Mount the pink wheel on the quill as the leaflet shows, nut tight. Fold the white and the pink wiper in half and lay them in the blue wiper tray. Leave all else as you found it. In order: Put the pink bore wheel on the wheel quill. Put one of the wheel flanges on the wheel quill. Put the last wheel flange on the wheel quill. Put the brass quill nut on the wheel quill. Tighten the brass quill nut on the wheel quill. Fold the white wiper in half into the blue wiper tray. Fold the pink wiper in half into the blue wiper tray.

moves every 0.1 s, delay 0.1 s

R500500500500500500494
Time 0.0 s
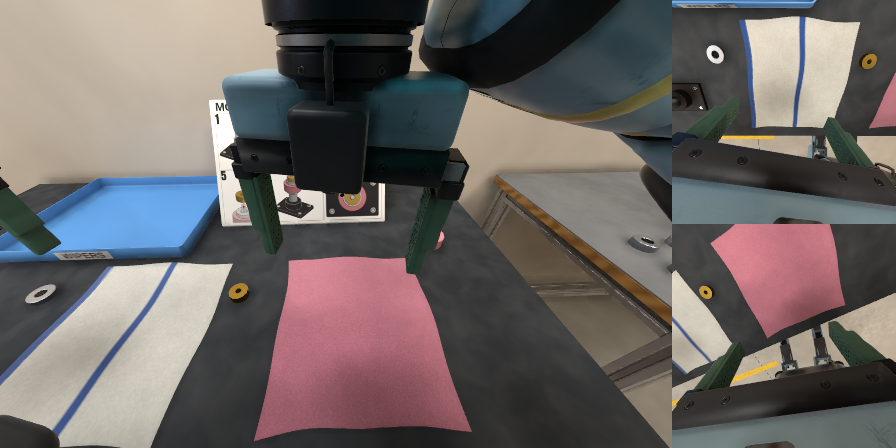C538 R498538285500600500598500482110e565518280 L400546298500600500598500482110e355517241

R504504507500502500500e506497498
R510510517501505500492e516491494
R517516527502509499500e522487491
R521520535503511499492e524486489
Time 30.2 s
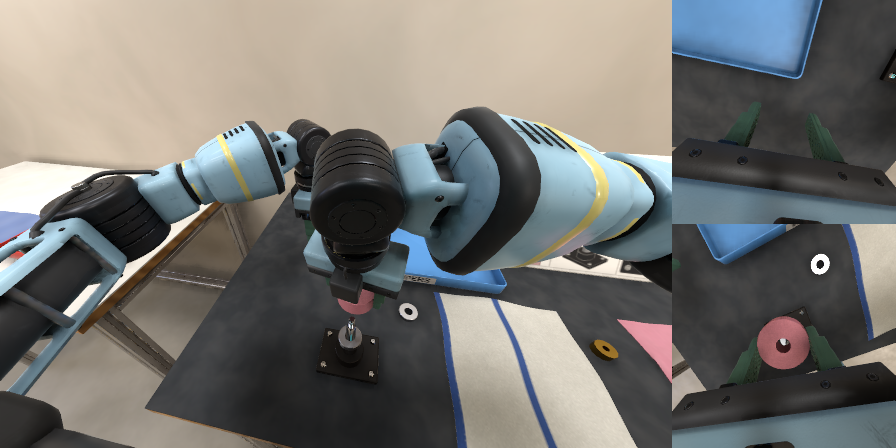C538 R505578301508598520593500464056e576532285 L484591354500600499479499402059e421549311

hold
R497505491
R495511483
R496515486
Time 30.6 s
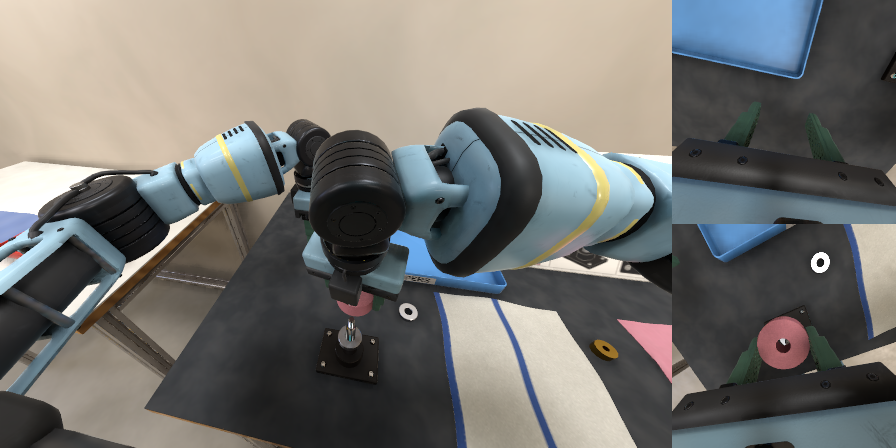C539 R504579300507598519593500464056e576532285 L484591354500600500479500402059e421549311

R498517493
R500517498
R500516499
R500513500
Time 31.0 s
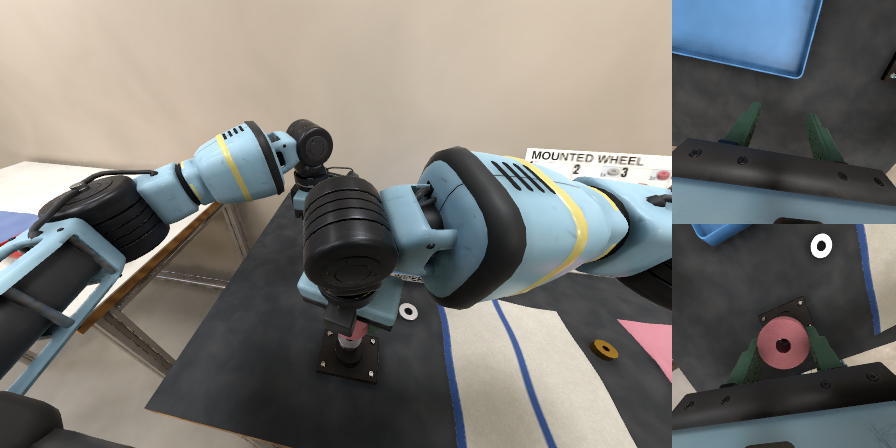C538 R503586296508598519593500464056e575536285 L484591354500600500479500402059e421549311

R500509500
R500505500
R500501500
hold
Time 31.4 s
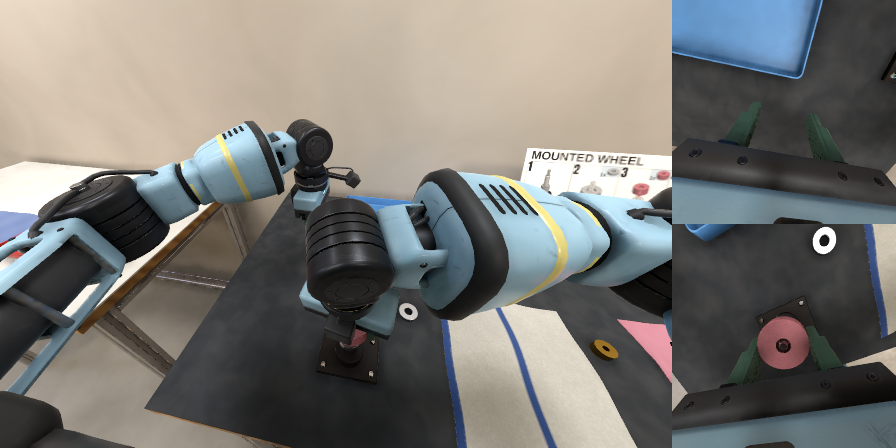C538 R503591296508598520593500464056e575539286 L484591354500600500479500402059e421549311

hold
R500505500
R500511500
R500514500
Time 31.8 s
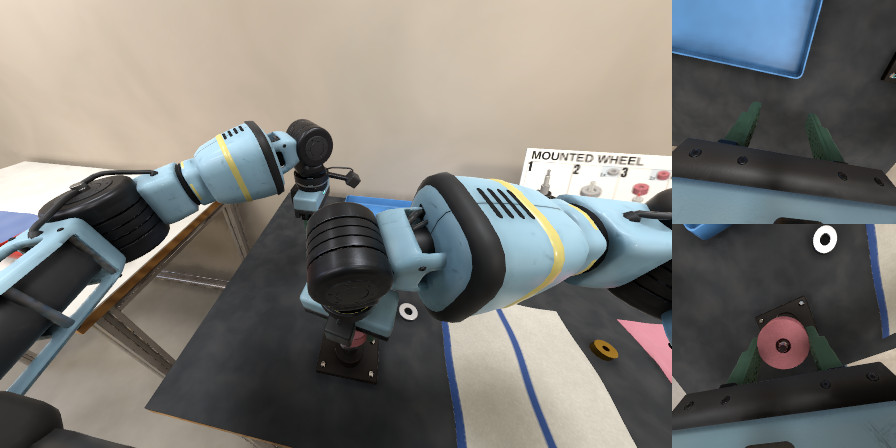C538 R503592296508598519593500464056e575539286 L484591354500600500479500402059e421549311

R500513500e500503500
R500511500
R500508500
R500505500
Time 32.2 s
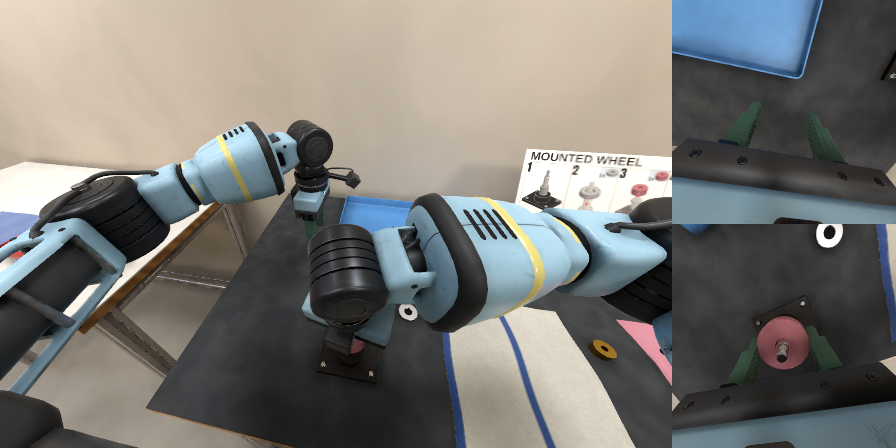C538 R503598296508598520593500464056e575542286 L484591354500600500479500402059e421549311

hold
hold
R500504500500500500520
hold
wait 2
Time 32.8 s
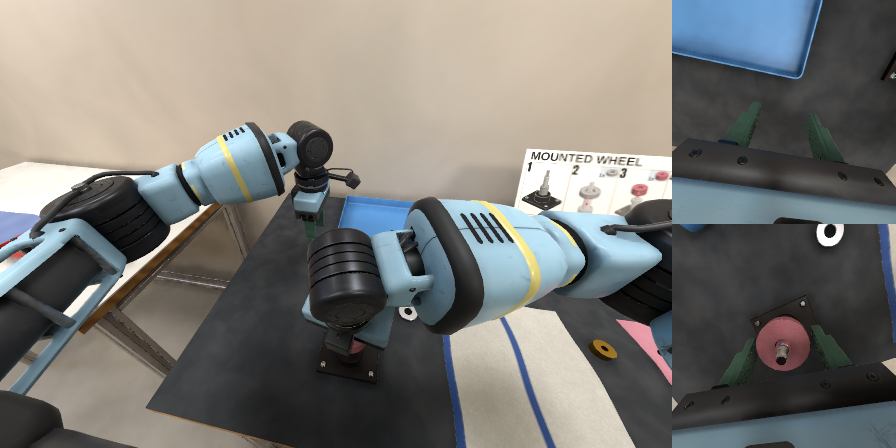C538 R503599296508598520593500464075e575543286 L484592354500600500479500402059e421549311

R500492500
R500478500
R502466502499500500500
R504460505499501500500
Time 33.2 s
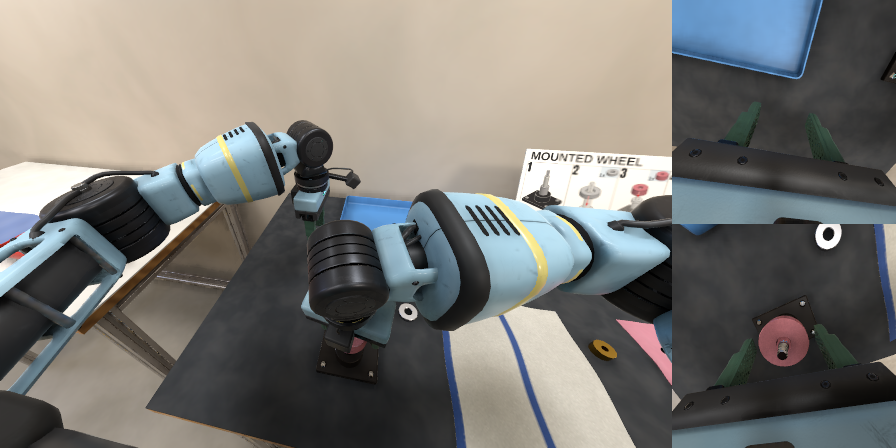C539 R503595296508598520593500464076e575541286 L484591354500600500479500402059e421549311

R513471512497501501500
R526497522494501503500
R536517527492501503497
R539524526493500503507
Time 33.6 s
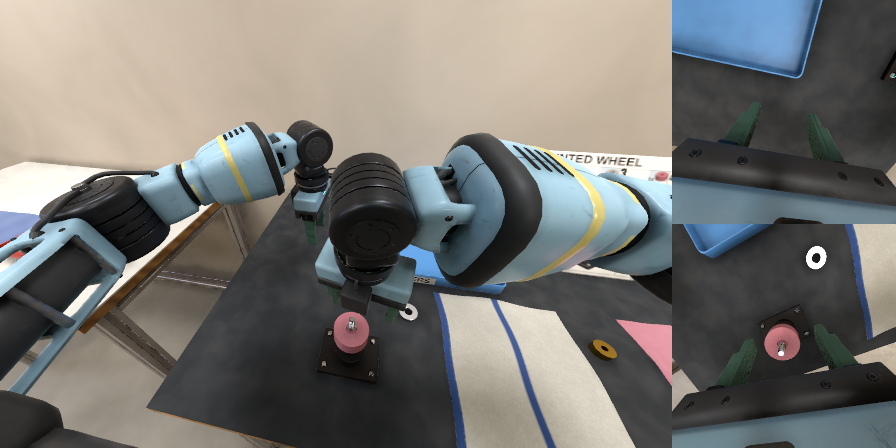C538 R510584302506599515593500463076e582537284 L484591354500600500479500402059e421549311

R539526523494500503500
R538526522494500502500e527515488
R535523520495500501500
R528519516497500501500
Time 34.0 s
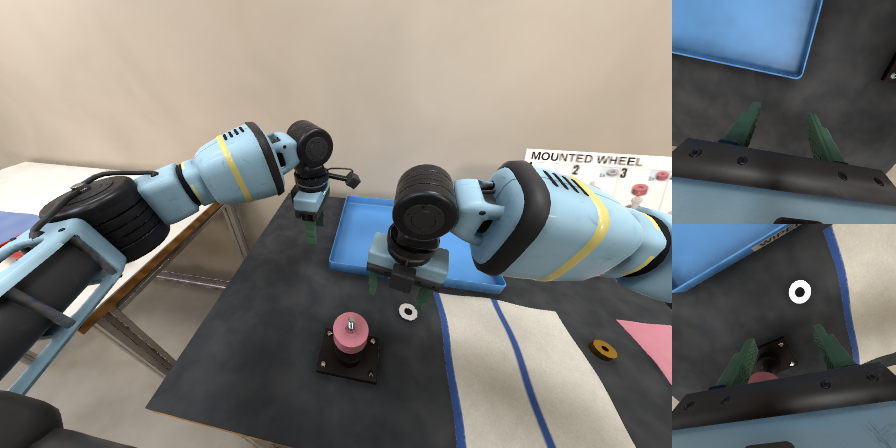C538 R526595312502600504593500463073e595546279 L484591354500600500479500402059e421549311

R518513511498500501500
R508506505
hold
hold
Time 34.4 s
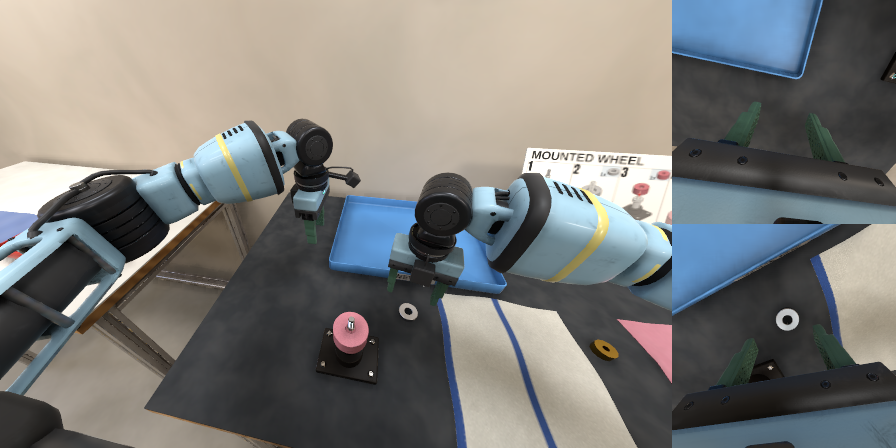C538 R535601317500600500593500463073e600549276 L484591354500600500479500402059e420548311

hold
hold
R501512499500500500496
R503524499500500500493
R504529499
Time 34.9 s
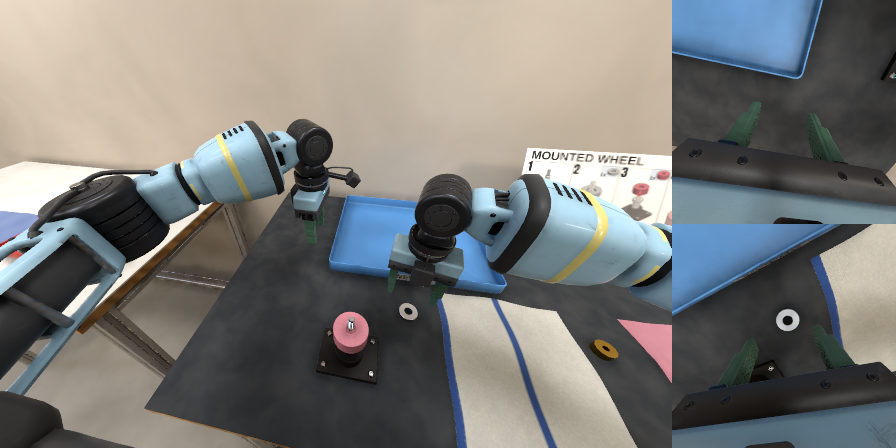C538 R535603317500600500593500463069e600550276 L484591354500600500479500402059e421548311

R503528499
R502524499
R501517500501500500488
R500513500e499503500
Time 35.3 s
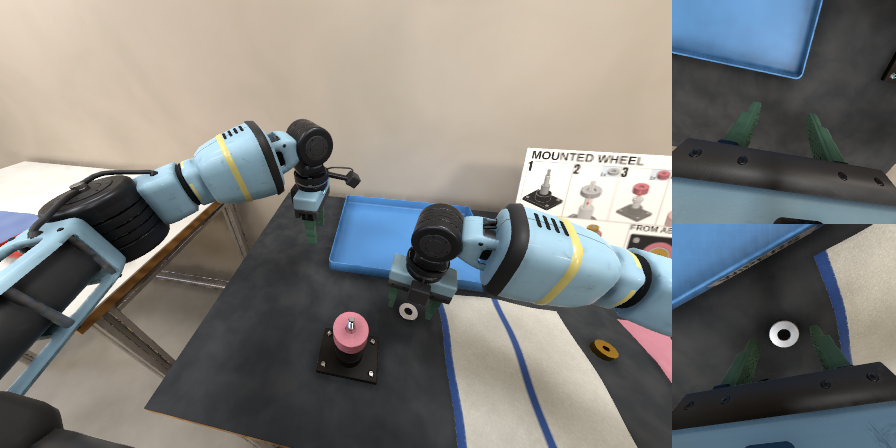C538 R537615316500600500593500463066e601556275 L484591354500600500479500402059e421549311

R500509500
R500504501
R500503500
hold
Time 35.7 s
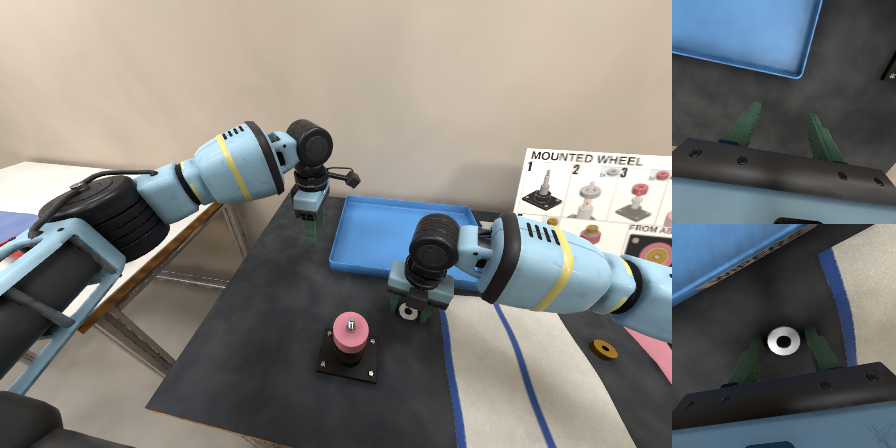C538 R537618317500600500593500463054e601558275 L484591354500600500479500402059e421549311

hold
R500503500500500500460
R500503500500500500460
R500503500500500501460
R500503500500500501460
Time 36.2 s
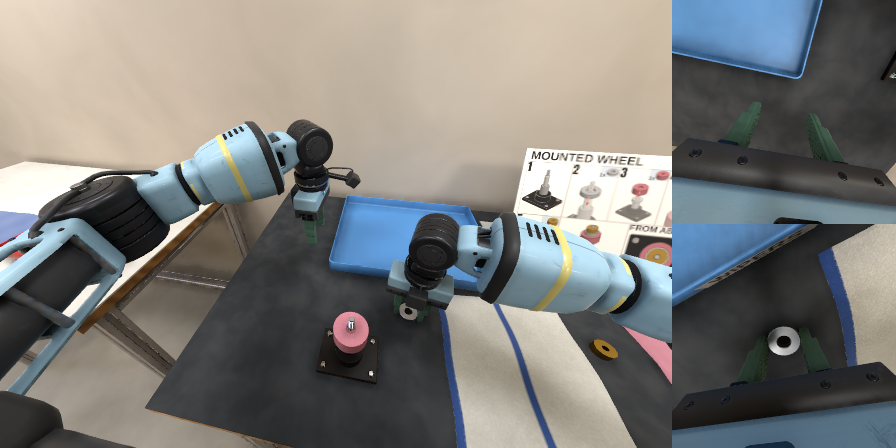C538 R537618317500600500593500463040e600558275 L484591354500600500479500402059e421549311

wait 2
R500498500
R500489500
R500477501500500500500
R500466500
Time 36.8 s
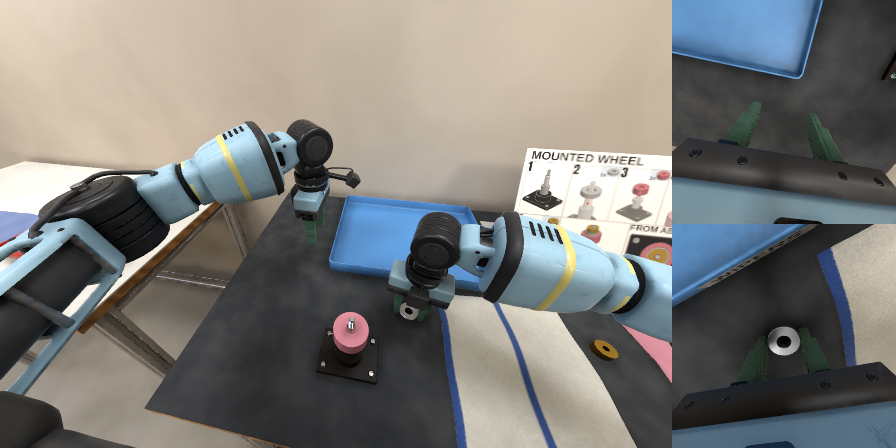C539 R537617316500600500593500463039e601557275 L484591354500600500479500402059e421549310

R500465499
R500470500
R500480500
Re499492501
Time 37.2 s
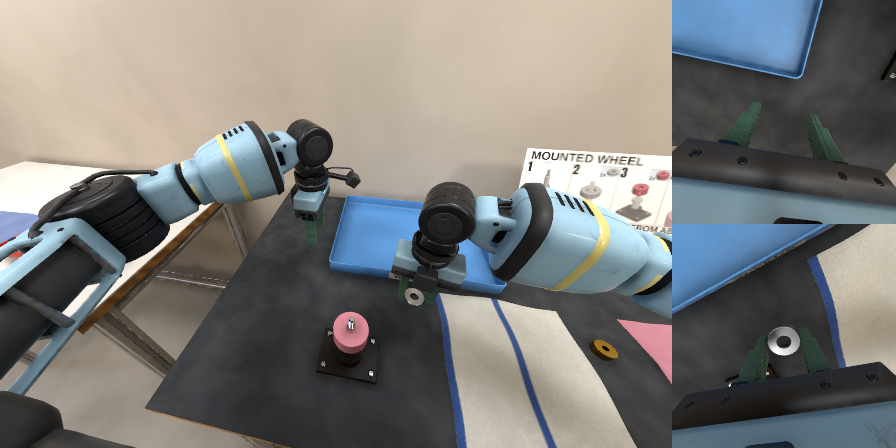C538 R537603316500600500593500463039e601551275 L484591354500600500479500402059e421549311

hold
hold
hold
R491493495
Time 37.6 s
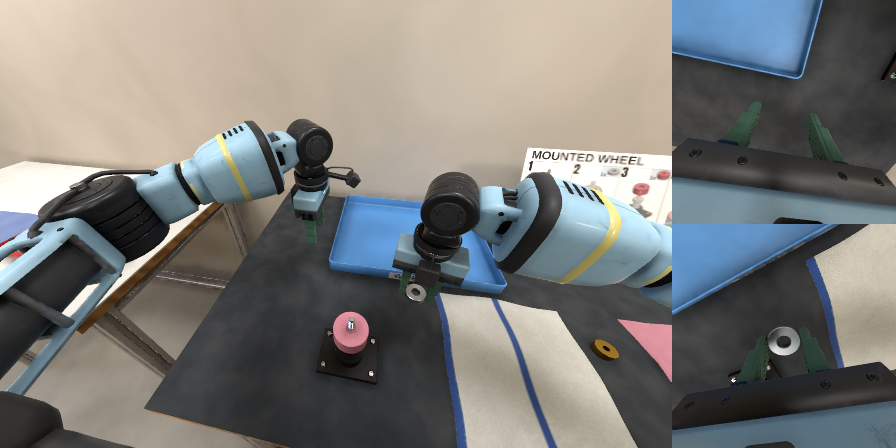C539 R537600316500600500593500463039e601548275 L484591354500600500479500402059e421548311

R481487490
R473481486
R468478483
R465476481
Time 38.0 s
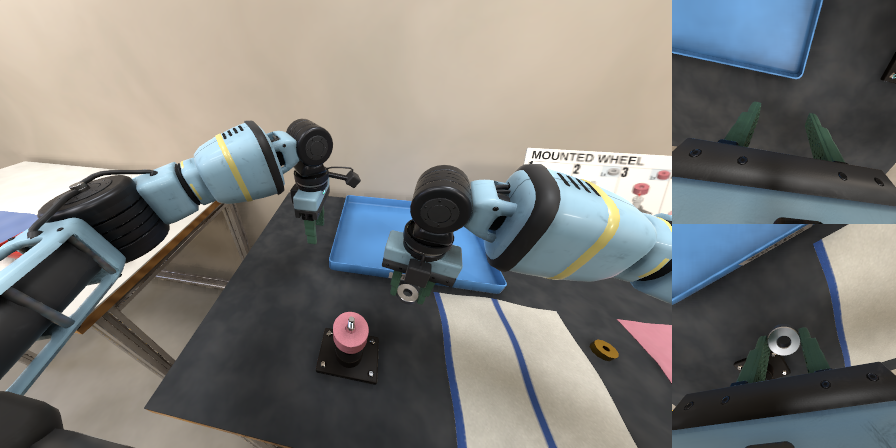C538 R529595313500600500593500463039e597546278 L484591354500600500479500402059e421548311

R464476481
R465476482e473483510
R467478482499500500500e474481508
R473481485e478486506
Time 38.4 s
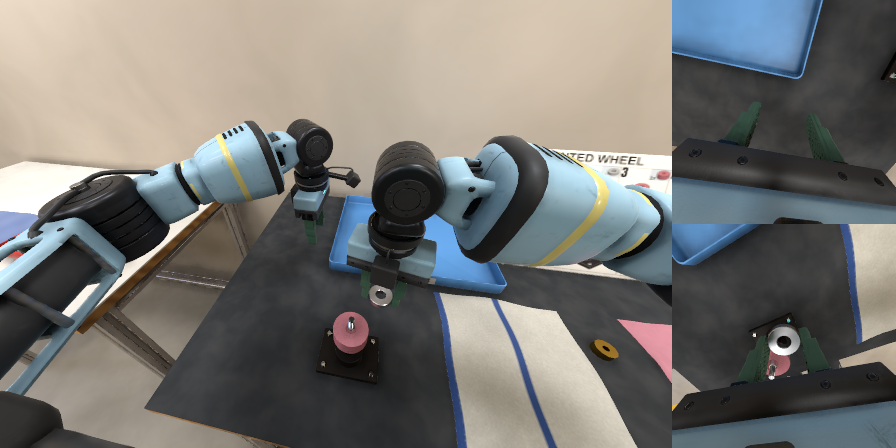C539 R514585305500600501593500463039e586540282 L484591354500600500479500402059e421549311

R480487489
R489493494
R497498499
hold
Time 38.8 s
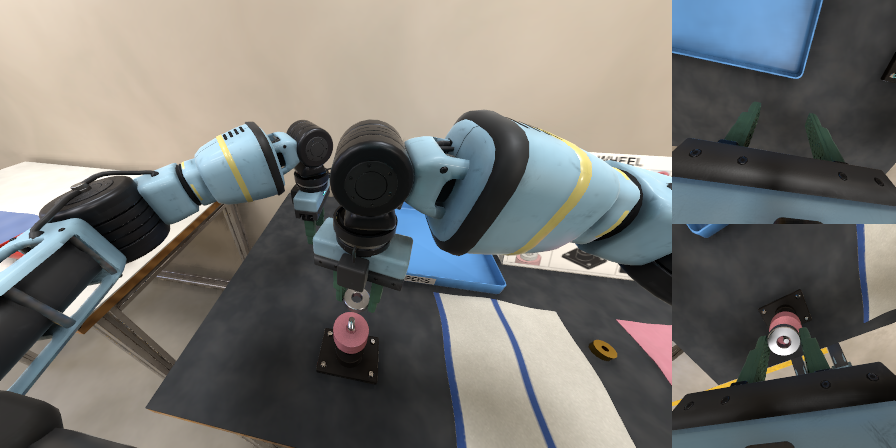C538 R505579300500600500593500463039e579536285 L484591354500600500479500402059e421549311

hold
R497506493
R495512487
R496516490
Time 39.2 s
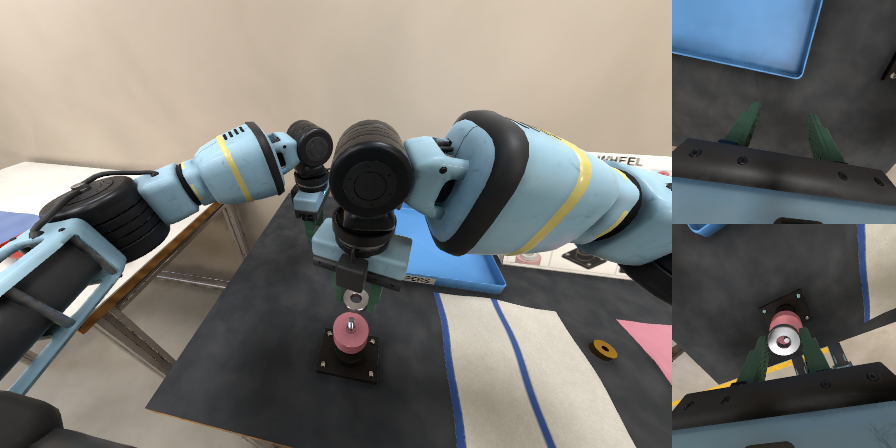C538 R504580299500600500593500463039e578536285 L484591354500600500479500402059e421549311

R499517496
R500517498
R500515500
R500512500
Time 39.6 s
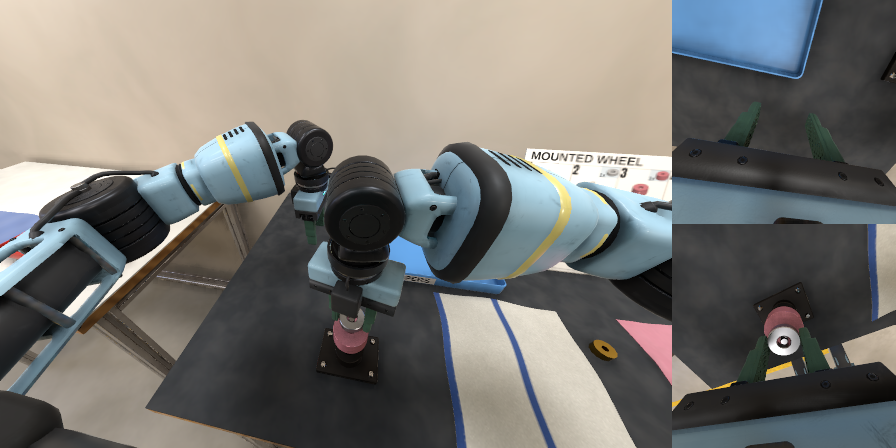C539 R503587296500600500593500463039e578540285 L484591354500600500479500402059e421549311

R500508500
R500505500
hold
hold
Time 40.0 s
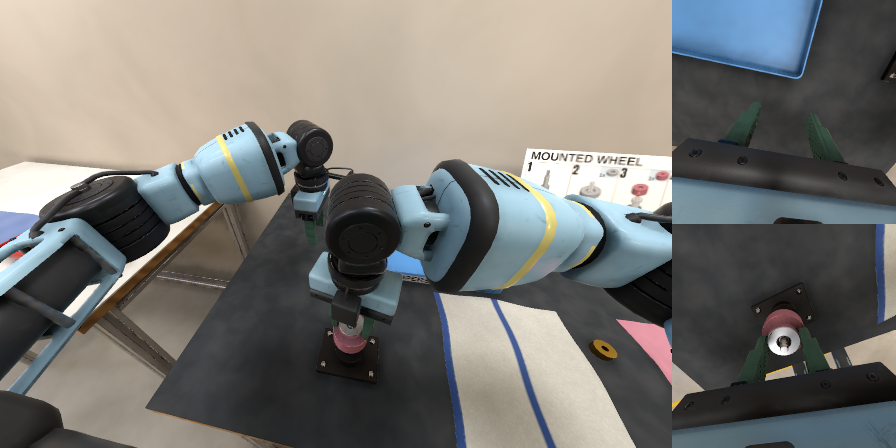C538 R503591296500600500593500463039e578543286 L484591354500600500479500402059e421549311

hold
R500503500
R500506500
R500505500
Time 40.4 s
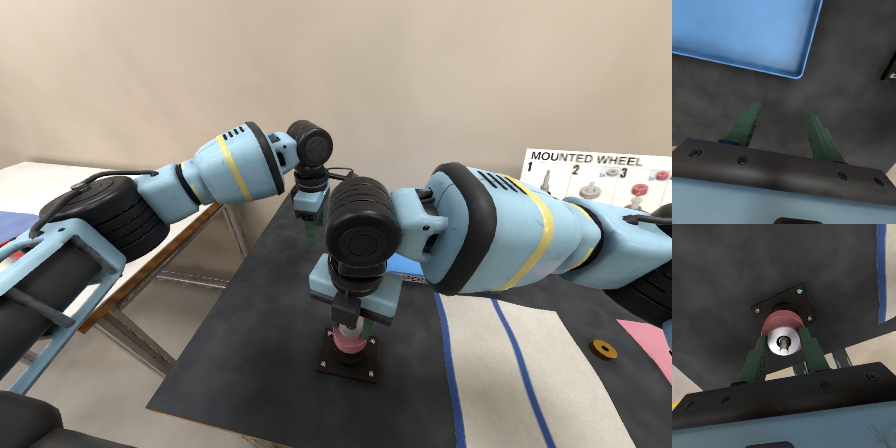C538 R503592296500600500593500463039e579543285 L484591354500600500479500402059e421549311

hold
hold
R500503500500500500520
hold
hold
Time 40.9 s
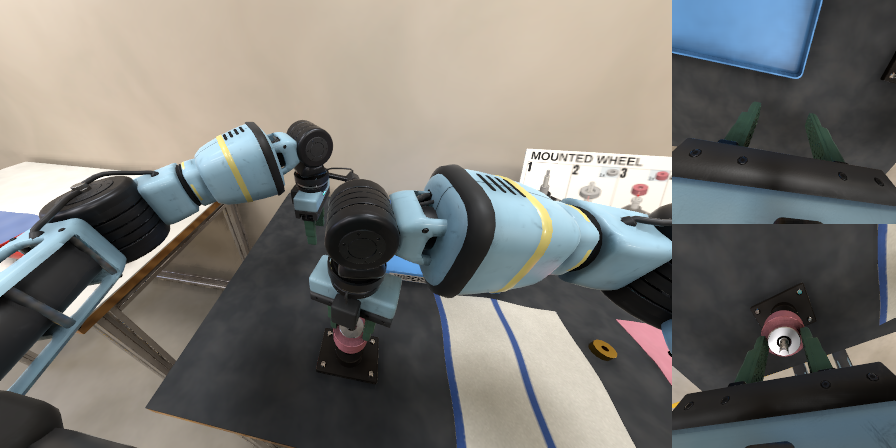C538 R503592296500600500593500463050e578543286 L484591354500600500479500402059e421549311

hold
R500491501
R500477500
R508469500500497500500
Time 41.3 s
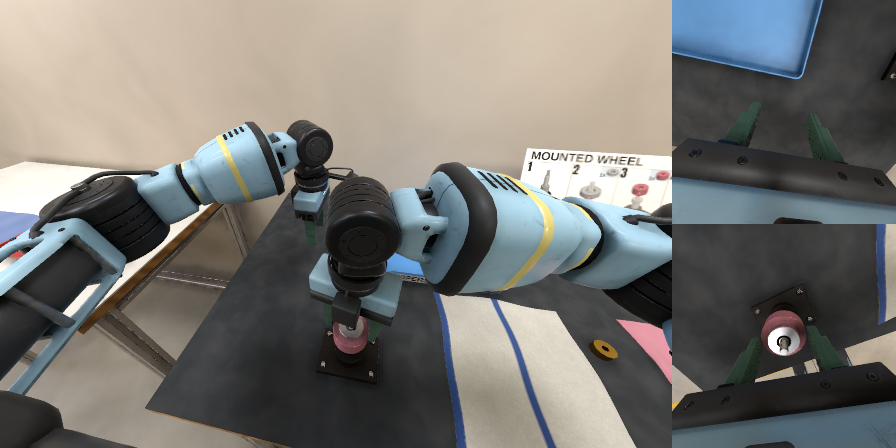C539 R503590296500600500593500463059e578543285 L484591354500600500479500402059e421549311

R524471500499492500500
R539479501499487500500e533491487
R549490502500483500500e542498482
R553498502500481500500e546506478
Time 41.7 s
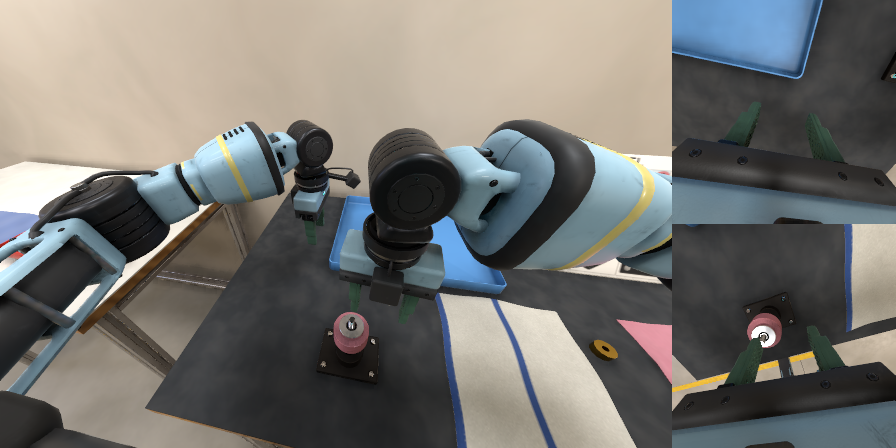C538 R516579296500600500597500477059e587537282 L484591354500600500479500402059e421549311

R553504502500481500500e545510475
R553508503501481500500e543512472
R553512503501482500500e539513470
R553514503501482499503e536512468
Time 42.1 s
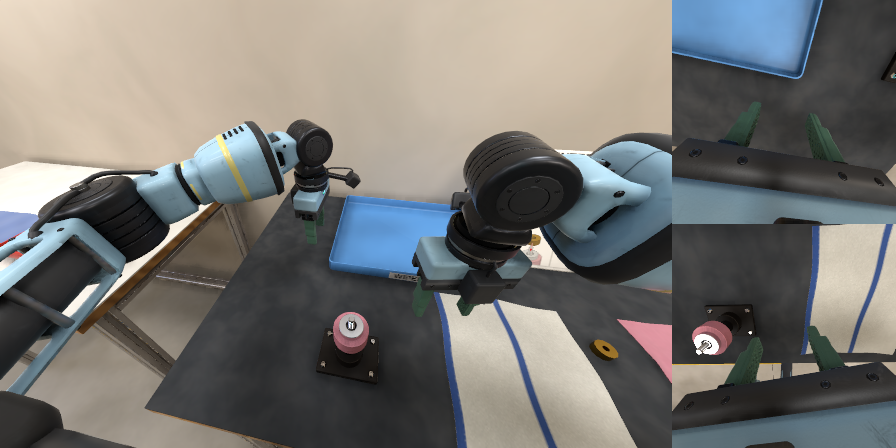C539 R539581297499600501600501506059e607541271 L484591354500600500479500402059e421549311

R552516502501481500500e534513465
R552516502502481500500e532512462
R552516501502481500500e529511461
R551516500501481500500e525508461
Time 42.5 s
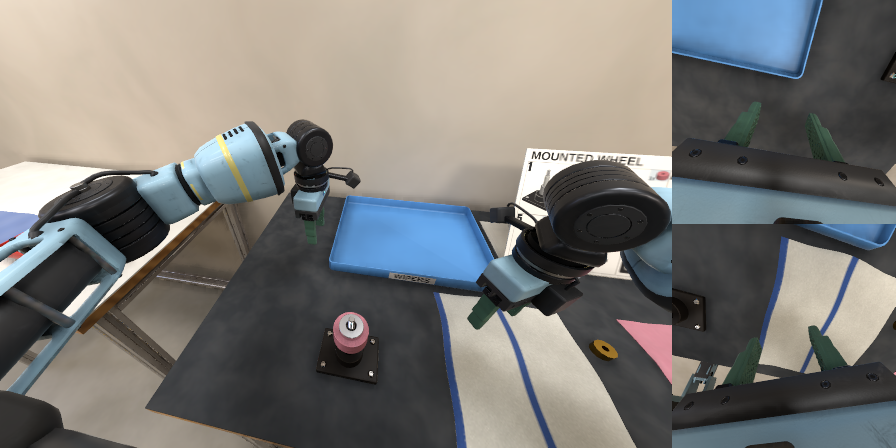C538 R563588298499600503594500534062e623547255 L484591354500600500479500402059e420549311

R552515499501481500500
R552512499501482500500
R553511498500482500500
R554509498500481499500
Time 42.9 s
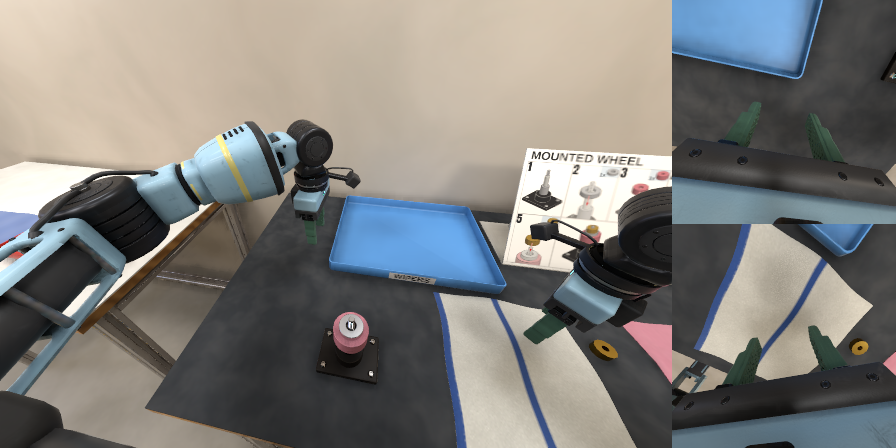C538 R586595297497600503581500559062e633550238 L484591354500600500479500402059e421549311

R554508499500481499500
R553507500500481498500
R552507501499482498500
R548506502499484498500e503496488
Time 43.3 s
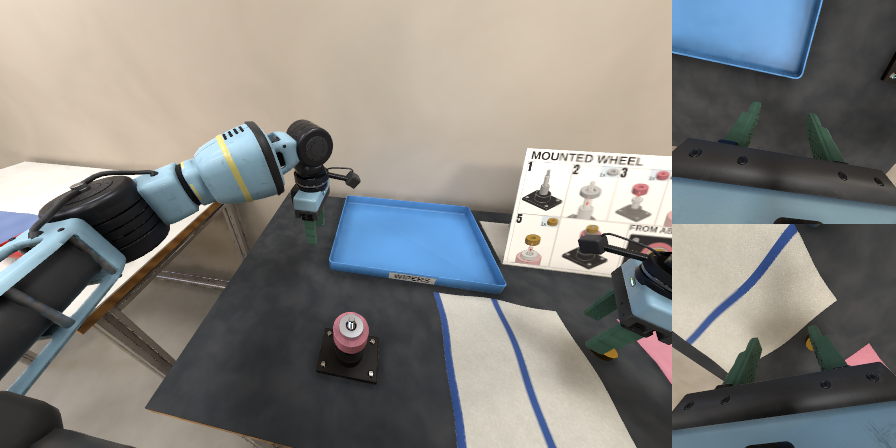C538 R610598296498600501560500580062e637551225 L484591354500600500479500402059e421549311

R539506502499487498500
R526504502500491498500
R511502501500496499500
hold
